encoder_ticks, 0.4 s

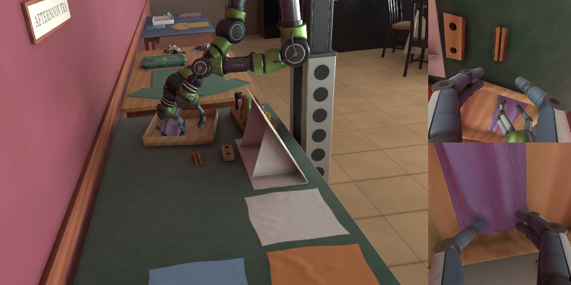R joints -30 15 51 -31 -44 -121, 501 -14 28, -12 2 -99, -98 19 12, 54, tips 0 -36 145, 12 35 147, -12 35 147. L joints -15 -14 102 -16 -51 -154, 422 154 132, -2 0 -100, 100 9 -2, 54, tips 0 36 145, 12 -35 146, -12 -35 147. Torso joints 840. Base. Camera 450 1635 743, -7 -90 -42, -99 11 -7
1709,2224,2625,1698,1544,667,54,0,-36,145,12,35,147,-12,35,147,1879,1884,3208,1865,1466,296,54,0,36,145,12,-35,146,-12,-35,147,840,0,0,2048

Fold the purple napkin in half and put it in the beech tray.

1685,2184,2683,1646,1537,720,54,0,-36,145,12,35,147,-12,35,147,1879,1883,3208,1865,1466,296,54,0,37,146,12,-35,146,-12,-35,147,840,0,0,2048
